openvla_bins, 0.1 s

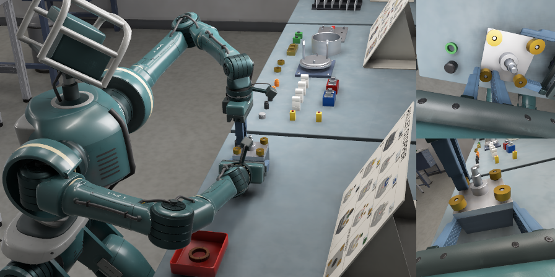R 109 67 1849, 25 -18 95, 97 5 -24, 84. L 91 -2 1888, 7 89 46, -27 46 -85, 21. Base. Camera 943, -7 -89 -46

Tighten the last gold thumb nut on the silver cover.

128 128 128 128 128 128 171 128 128 128 128 128 128 82 128 128 128
